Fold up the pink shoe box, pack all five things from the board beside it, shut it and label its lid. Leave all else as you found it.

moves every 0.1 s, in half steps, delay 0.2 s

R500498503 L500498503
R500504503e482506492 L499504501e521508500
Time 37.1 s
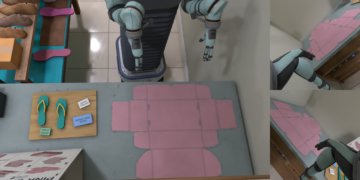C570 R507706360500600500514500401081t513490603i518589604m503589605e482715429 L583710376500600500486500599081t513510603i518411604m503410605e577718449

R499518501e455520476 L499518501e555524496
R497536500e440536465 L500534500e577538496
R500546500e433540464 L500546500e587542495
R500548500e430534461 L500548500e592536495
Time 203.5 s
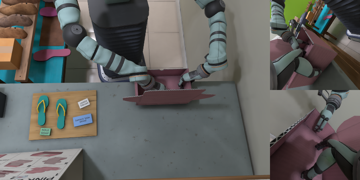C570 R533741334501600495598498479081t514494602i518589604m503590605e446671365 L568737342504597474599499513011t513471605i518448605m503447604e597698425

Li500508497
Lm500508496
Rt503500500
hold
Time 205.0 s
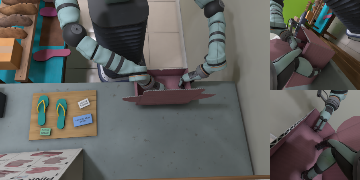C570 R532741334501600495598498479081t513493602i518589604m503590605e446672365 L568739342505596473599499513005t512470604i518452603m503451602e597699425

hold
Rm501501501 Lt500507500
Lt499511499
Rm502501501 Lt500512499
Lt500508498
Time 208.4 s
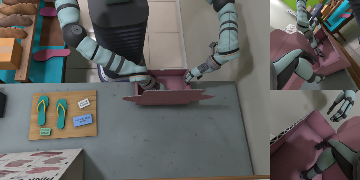C570 R533741334501600495598498479081t515493602i518589604m503590605e446671365 L571715342501599488587505549043t513489605i518433605m503433605e605684428

Rm501498501 L517482504505448514500m501499501
L520482498501448516500
L520482495499446517500
L523482493496446517500
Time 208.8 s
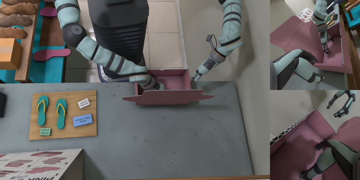C570 R533741334501600495598498479081t514493602i518589604m503590605e446671365 L575711343495600492564509576044t513489605i518432605m503433605e608682433

L525484491496448517500
Rt500501500 L523484490496448517500
L523486490495446515500
Rm501497501 L523484490493446517500
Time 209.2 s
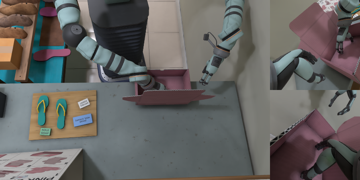C570 R533741334501600495598498479081t514493602i518589604m503590605e446671365 L581707341486598486522517596044t513489605i518432605m504432606e612679440

L522484491493452517500
L513490494497470511500
hold
hold
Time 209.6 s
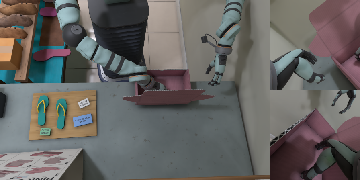C570 R533741334501600495598498479081t514494602i518589604m503590605e446671365 L586705339481595475483522596044t513489605i518432605m504432606e612678442

hold
hold
hold
hold
Rt499500500
Rm501496501
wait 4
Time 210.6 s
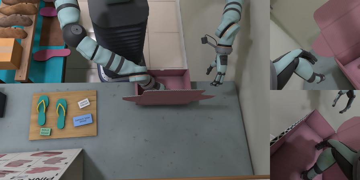C570 R533741334501600495598498478081t514493602i518589604m503590605e446671365 L586705339481595475481522596044t513489605i518432605m504432606e612678442

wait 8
Rt498501500
L503498479497496503500
L511500440489490512500
L512502420486492518500
L504504429488498519500
L493506456489508521500
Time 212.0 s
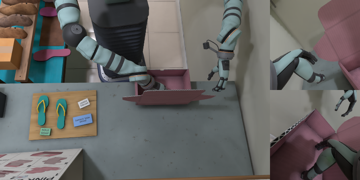C570 R533741334501600495598498478081t514493602i518589604m503590605e446671365 L587705330476592470476525594044t513489605i518432605m504432606e610681438

Rt498501501 L480510483493518522500
L475512499495524521500
L474512504495526521500
L478508517495520515500
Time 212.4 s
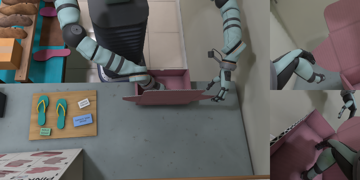C570 R533741334501600495598498478081t514493602i518589604m503590605e446671365 L584708322457584468483527595044t513489605i518432605m504432606e605688431

L482504540497512508500i500501500
L479498554
L470496556
L459494547
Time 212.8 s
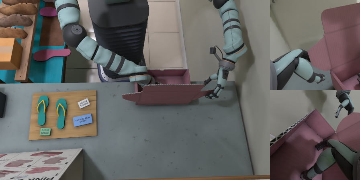C570 R533741334501600496598498478081t514493603i518589604m503589605e446671365 L580709329447580471490528595045t512489605i518432605m504432606e607690437

L451494538
L449494527i501503501
L451494514
L483488508i501504500
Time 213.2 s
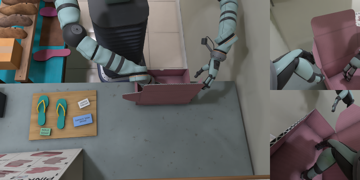C570 R533741334501600496598498478081t514493603i518589604m504589605e446671365 L572708337448580471490528595045t512489605i517431605m504432606e609689443

L532478503
Rm501497501 L558460499502502496500
L555438496505504490500
L538420488506506486500
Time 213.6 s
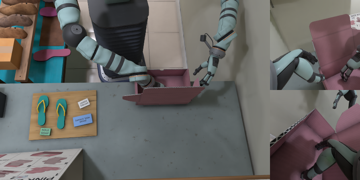C570 R533741334501600496598498478081t514493603i518589604m504589605e446671365 L575703338448581472491528596043t512489605i518434605m504432606e611685444

L515412478505504482500i500498500
Rm501498501 L493414466503500479500
L474420453501498480500
L461422444500496479500
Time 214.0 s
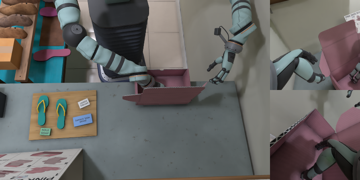C570 R533741334501600495598498478081t514493603i518589604m504589605e446671365 L581688335456587476496525597044t512489605i518434605m504432606e612676439

L455422444498494477500
Rm500498501 L455422444497494479500
L454422442497494479500
Rt497501500 L463440455498494483500
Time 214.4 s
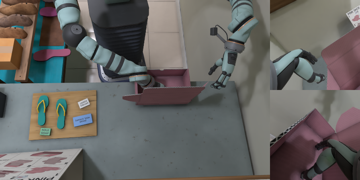C570 R533741334501600496598498478081t514493603i518589604m504590605e446671365 L572670321473593475497525597044t512489605i518433605m504432606e604664419

L480472480
hold
hold
hold
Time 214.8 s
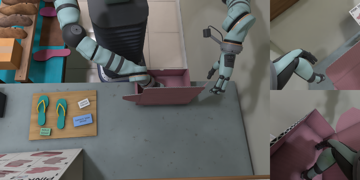C570 R533741334501600496598498478081t514493603i518589604m504590606e446671365 L568662315481595474497526597044t512489605i518433605m504432606e599659412

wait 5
Rm500498500
hold
hold
hold
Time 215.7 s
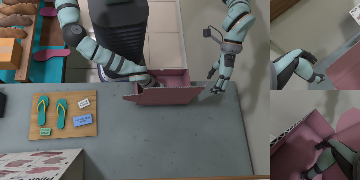C570 R533741334501600496598498478081t513493603i518589604m503590605e446671365 L568662315481594474497526596044t512489605i518433605m504432606e599659412

hold
hold
hold
hold
hold
Rm500498501
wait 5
Rm501498501
hold
hold
Rt498501500
hold
hold
L454502503501496489500
L416506505501492477500
Rm500499501 L415516504500492476500
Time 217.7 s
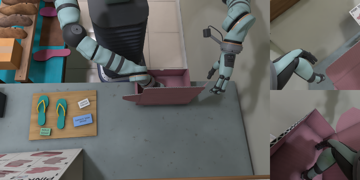C570 R533741334501600496598498478081t513493603i518589604m504590605e446671365 L568662315481594474497526596044t512489605i518433605m504432606e599659412

L433526503501494480500
L456536502502496487500
L470542500500498492500
L484528501
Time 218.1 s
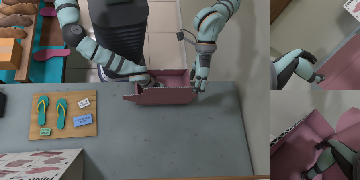C570 R533741334501600496598498478081t513494603i518589604m504590605e446671365 L552666316497596474495526596044t512489605i518433605m504432606e593657406

hold
hold
hold
hold
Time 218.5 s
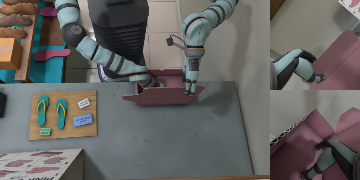C570 R533741334501600496598498478081t513493603i518589604m503590605e446671365 L549672316501597474496526596044t512489605i518433605m504432606e592659405

hold
Lt500496500i500505500m500505500
Lt500495500m500506500
Lt500495500i500505500
Lt500495500i500506500m500506500
Rm500498500 Lt500496500i500506500m500506500
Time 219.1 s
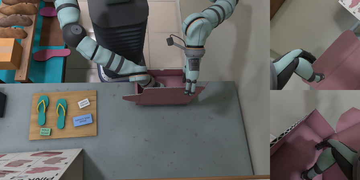C570 R533741334501600496598498478081t513493603i518589604m503590605e446671365 L549672316501597474496526596037t513486605i518437606m504437606e592659405

Lt500495500i500506500m500506500
Lt500495500i500506500m500506500
Lt500495500i500506500m500506500
Lt500495500i500506500m500506500
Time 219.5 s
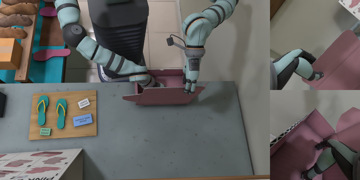C570 R533741334501600496598498478081t513493603i518589604m503590605e446671365 L549672316501597474496526596023t513480605i518444606m504444606e592659405

Lt500495500i500506500m500506500
Lt500494500i500506500m500506500
Lt500494500i500507500m500506500
Lt500494499i500507499m500506499
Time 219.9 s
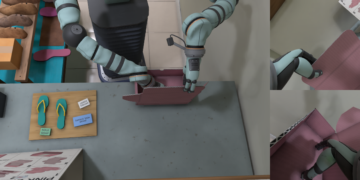C570 R533741334501600496598498478081t513493603i518589604m503590605e446671365 L549672316501597474496526596010t513474605i518451606m504451606e592659405

Lt500494499m500506499
Lt500495499
Rm500499501 Li499503499m500501499
Rt499501500 Lt501486495i498510496m500504497
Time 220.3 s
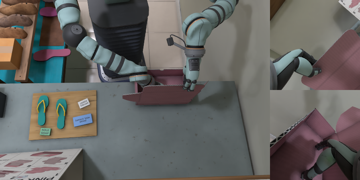C570 R533741334501600496598498478081t513493602i518589604m503590605e446671365 L549672316501597474496526596000t513469604i517457605m504456605e592659405

Lt503476489i498517492m500508495
Lt504473486i498519490m500510495
Lt504473486i499519490m501510495
hold
Lm501510494
L497498511494500500500
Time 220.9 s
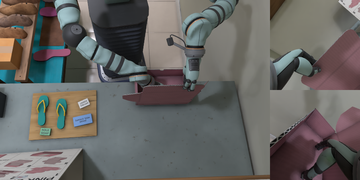C570 R533741334501600496598498478081t513493602i518589604m503590605e446671365 L549672316501597474495526596000t513467604i518457605m507457605e592659405

L497500535483500499500
L497504556472500498500
Rm500498501 L496508562466500498500
L495512558463500498500
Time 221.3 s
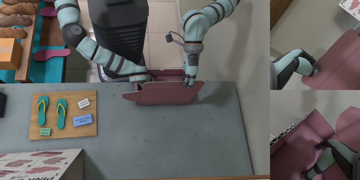C570 R533741334501600496598498479081t514493602i518589604m504590605e446671365 L549673321502594466496534594000t513467604i518457605m506457605e595661408

L496518547459500499500
L498522540456502499500
L497530532456502499500
L497538527456500499500
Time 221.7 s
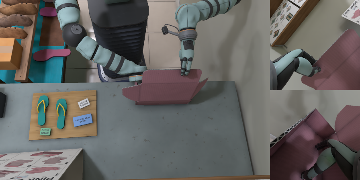C570 R533741334501600495598498479081t513493602i518589604m503590605e446671365 L548675333503576435497565576000t513466604i518457605m506457605e605672422

Rm501498501 L496548520455500497500
L497558508455500497500
Rt501500500 L499568499456500499500
L498572491458500498500e470586532
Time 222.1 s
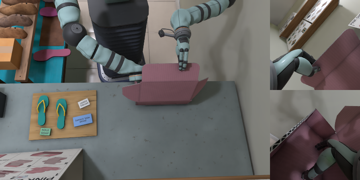C570 R532741334501600495598498479081t512494602i518589604m502590605e446672365 L548679338504553415498585553000t513465603i518456606m506455605e606685429

Rm502497500 L498572489459498499500e463576522
L496560493472500498500e468556515
L497532494501502499500
Rt500499500m501496501 L499504493523502501500t503483490i497530487
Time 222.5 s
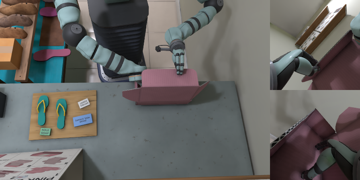C570 R532741334501600496598498478081t513494602i518589604m504591605e446672365 L548689337505522403499598522000t514461602i518450607m507449607e600703436

L497486494530500500500
Rm500496501 L497480497527500500500t503481489i497528488
L497488500t503476486i497523490m498514494
L497498500507500499500t503473485i497520491m498511495
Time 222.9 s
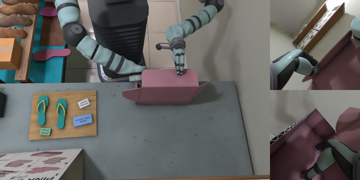C570 R533741334501600496598498478081t514493602i518589604m505589605e446672366 L548687337504535406498594535000t514465603i518454607m506453607e601701435

Rm499498501
hold
Rt498501500
hold
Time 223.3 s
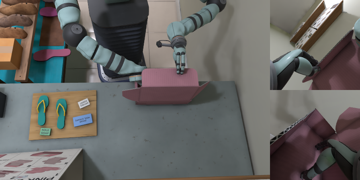C570 R533741334501600495598498479081t514493602i518589604m504589605e446672366 L548687338504537407498593537000t514465603i519454607m505453607e601700435

hold
Rm499499501
Rt498507504i500495502m499496501 Lt502478489i497517493m499509496
Rt499515503i500488501m500491500 L497496497507500499500t501491497i499507498m499503499
Rt499517502i500485501m500488500 L497488494513500499500t500501500i501500500m500499500
Rt499513500i500489500m500488500 L499486493516500499500t500501500i501499500
Rt499512500i500489500m500488500 L499484496517500501500t500502500i500498500m501498500
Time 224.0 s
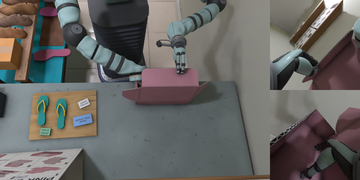C570 R533741334501600496598498479079t514494604i518584606m503587605e446671366 L548686338504538408499592538000t513465603i518453607m504453607e602699435

Rt499513500i500495500m500488500 L498478507517500501500t500502500i500496501m501498500
R497504500i500495500m500493500 L497472521517500501500t500505500i500496499m501495499e516462494
R494468500503512497500t499507500i500495500m500495500 L496466541523500501500t500512500i500487498m500491498
R493420501506524497500t500507500i500495500m500497500 L497464559527502500500t500516500i499483496m499489498
